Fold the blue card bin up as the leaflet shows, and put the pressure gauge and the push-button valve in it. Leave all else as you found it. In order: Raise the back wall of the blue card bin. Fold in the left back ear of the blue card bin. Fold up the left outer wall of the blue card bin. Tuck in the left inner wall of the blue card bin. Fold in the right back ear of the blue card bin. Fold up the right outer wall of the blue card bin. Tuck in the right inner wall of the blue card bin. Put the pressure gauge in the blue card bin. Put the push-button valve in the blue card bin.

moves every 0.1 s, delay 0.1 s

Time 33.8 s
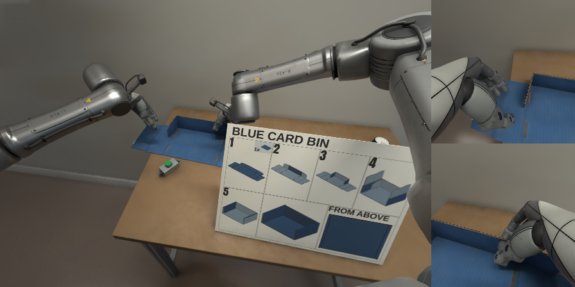C547 R498629395452587509526505596000t519545620i519559622m507548568r489547559e584536340 L439619389545588486536468412040t514478634i525422636m506421635r489420631e376574298 E491547

R499510497t502523489 L466515512488487496500t500498500i500501500m500501500
Rt502523489 L469521510488486495500m500501500e507500507
Rt502523489 L471526509488486495500
Rt502523489 L473528509489487496500i500501500m500501500r500501500
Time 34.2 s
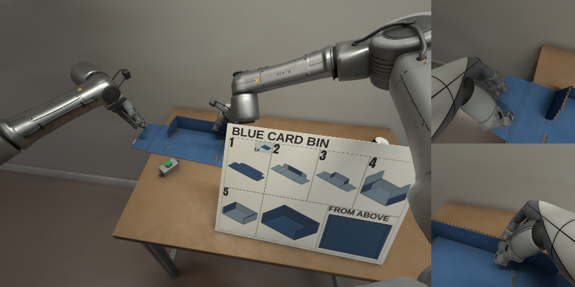C547 R498629395452587509526505596000t519545620i519559622m507548568r489547559e584536340 L426626394555581480548450428037t514476634i525423636m506422635r489422631e377574300 E491547

R500510498t502523489 L474529508489487496500i500501499m500501500
Rt502523489 L474528508489487496500
Rt502523489 L477525507490489497500t500497500i500502500
Rt502523489 L482520505492491498500t500499500i500499500
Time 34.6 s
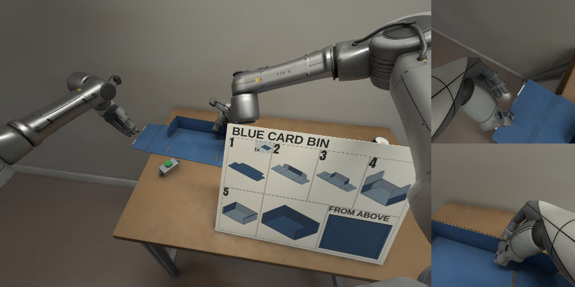C547 R498629395452587509526505596000t519545620i519559622m507548568r489547559e584536340 L415638397564574478555436446035t514475634i525424635m506423635r489423631e384577304 E491547

Rt502523489 L490512503496495499500t500497500i500501500m500501500
Rt502523489 Lt500501500i500499500
Rt502523489 L500500500t500501500
Rt502523489 Lt500501500
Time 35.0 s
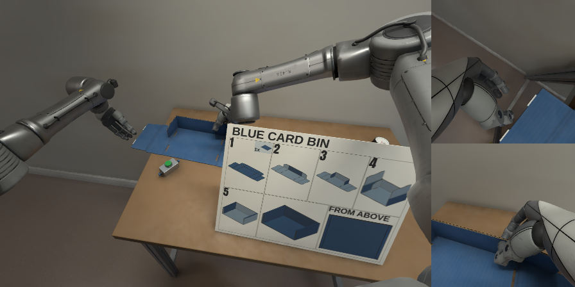C547 R498629395452587509526505596000t519545620i519559622m507548568r489547559e584536340 L413641398566572478556434451034t514474634i525424635m506424635r489423631e386577306 E491547

Rt502523489 L500501499
Rt502523489 L501514499497500496500
Rt502523489 L502530499494501492500
Rt502523489 L506535499495501493500
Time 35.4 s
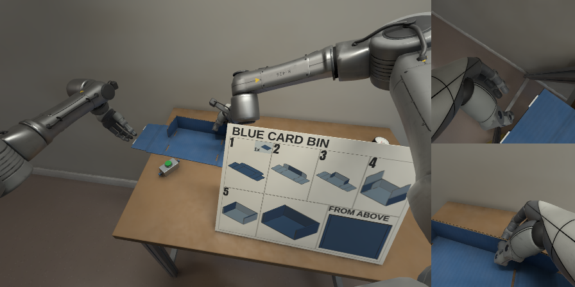C547 R498629395452587509526505596000t519545620i519559622m507548568r489547559e584537340 L413646398570567475552429453034t514475634i525424635m506424635r489423631e392579309 E491547

Rt502523489 L509529497498501497500
Rt502523489 L514515495
Rt502523489 L519502494
Rt502523489 L517481495502500500500e485497494
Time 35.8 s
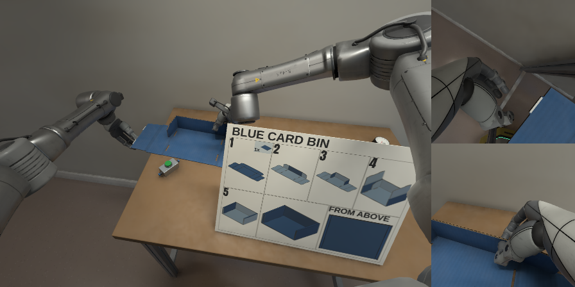C547 R498629395452587509526505596000t519545620i519559622m507548568r489547559e584536340 L418654396571565473550426454034t514475634i525424635m506424635r489423631e395583309 E491547

Rt502523489 L511462497502500500500e480486493
Rt502523489 L508453498505499503500
Rt502523489 L511454497508498506500
Rt502523489 L515458495510497508500
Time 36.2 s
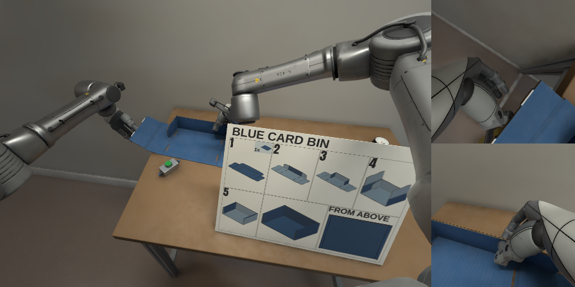C547 R498629395452587509526505596000t519545620i519559622m507548568r489547559e584536340 L423638395568570479554432450033t515474634i525424635m506424635r489423631e384578304 E491547

Rt502523489 L517462494511497509500
Rt502523489 L520465493512496510500
Rt502523489 L523466492513496510500t500502500
Rt502523489 L528471491511497509500
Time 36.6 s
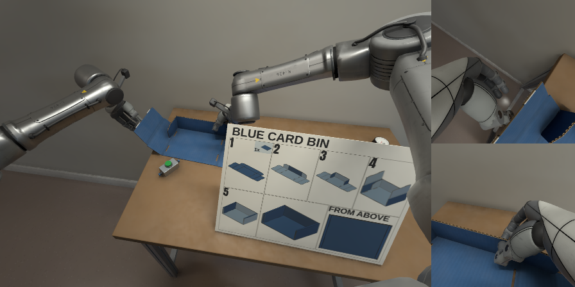C547 R498629395452587509526505596000t519545620i519559622m507548568r489547559e584536340 L430623393558582497566451443033t515474634i525424635m506424635r489423631e377574300 E491547

R500510498t502523489 L532477491507497508500e505493507
Rt502523489 L532485492t500502501e510494511
Rt502523489 L528491494501500502500
Rt502523489 L523496495501500501500
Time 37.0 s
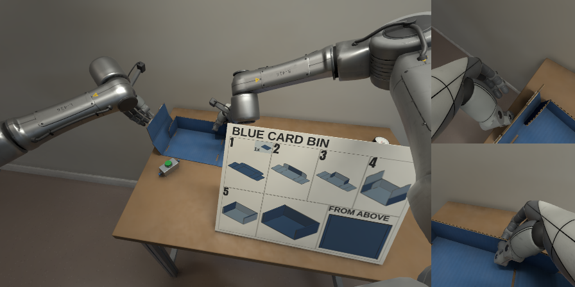C547 R498629395452587509526505596000t519545620i519559622m507548568r489547559e584536340 L441616391551586504571460442034t514475634i525424635m506424635r489423631e379572302 E491547

Rt502523489 L520498495501499503500
Rt502523489 L520499494502498505500t500501500
Rt502523489 L520499494504497507500
Rt502523489 L521502494505497507500
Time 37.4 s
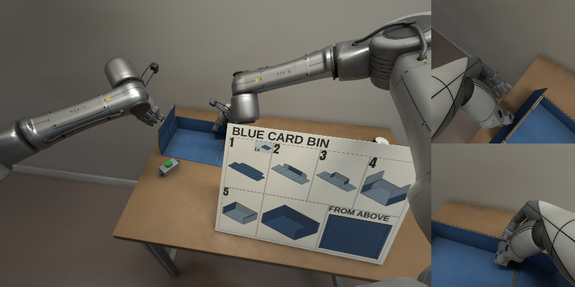C547 R498629395452587509526505596000t519545620i519559622m507548568r489547559e584536340 L449615389545589509575467443033t515473634i525424635m506424635r489423631e384573305 E491547

Rt502523489 L521506494504497507500
Rt502523489 L517510495504497507500t499504500
Rt502523489 L512513496504498507500t499506500
Rt502523489 L506514498503498507500
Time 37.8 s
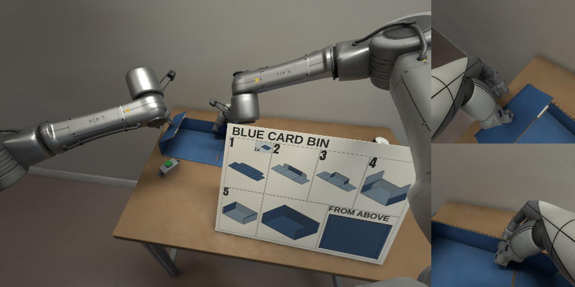C547 R498629395452587509526505596000t519545620i519559622m507548568r489547559e584536340 L455618387536592516580479444031t515471633i525424635m506424635r489423631e389576308 E491547

Rt502523489 L502515499503498506500t499507501
Rt502523489 L500515499503498505500t499506501e506505502
Rt502523489 L498515499503498505500t499505501
Rt502523489 L497511499
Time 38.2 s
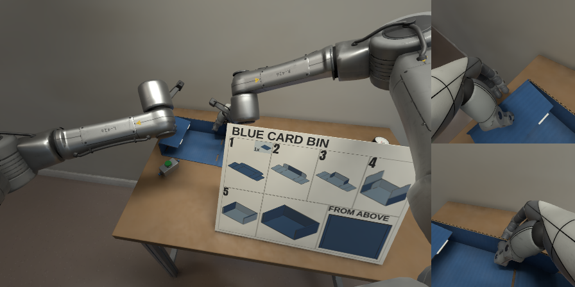C547 R498629395452587509526505596000t519545620i519559622m507548568r489547559e584536340 L455624387528594521583487445037t514477634i525424635m506424635r489423631e391578309 E491547

Rt502523489
Rt502523489 Lt500500501
Rt502523489 Lt500499501
Rt502523489 Lt500498500
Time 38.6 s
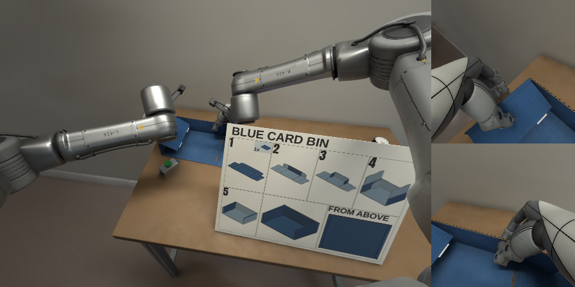C547 R498629395452587509526505596000t519545620i519559622m507548568r489547559e583536340 L455624387528594522583488446038t514478635i525424635m506424635r489423631e391578309 E491547

Rt502523489 L502506498500499502500t500498500
Rt502523489 L507510496501498504500t501497499i500501500m500501500r500501500
Rt502523489 L508514494500498506500i500504500m500504500r500504500
Rt502523489 L505516493499498507500m500505500r500505500
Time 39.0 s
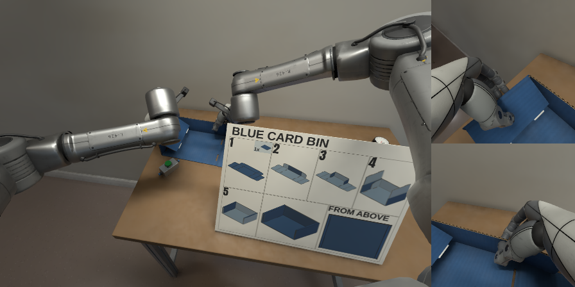C547 R498629395452587509526505596000t519545620i519559622m507548568r489547559e583536340 L457627386523595523585492447035t514476634i525424635m506426635r489424631e394580310 E491547

Rt502523489 L502517494499498507500i500500499m500505500r500505500
Rt502523489 L501517496501498507500t500501500i500501500m500505500r500505500
Rt502523489 L500514498502498507500t501489498i499509498m500503499
Rt502523489 L500510499503498506500t503472492i498518496m500507497
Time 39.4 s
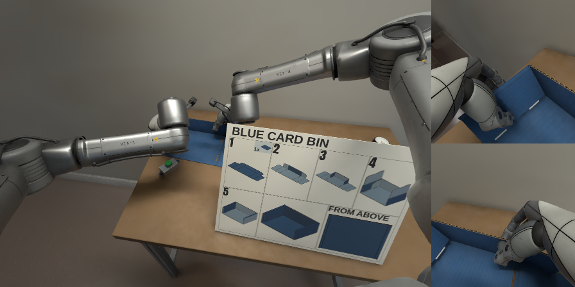C547 R498629395452587509526505596000t519545620i519559622m507548568r489547559e584536340 L457632384513596525587501450032t514475634i525424635m506429636r489431631e398582311 E491547

Rt502523489 L500507499503498506500t505459484i498525492m500511495
Rt502523489 L500506499502498505500t503466486i498525492m500512495
Rt502523489 L499505499501499503500t502471487i497527490m499514495r500502500
Rt502523489 L498504500t502472488i496528490m499514495r500503500
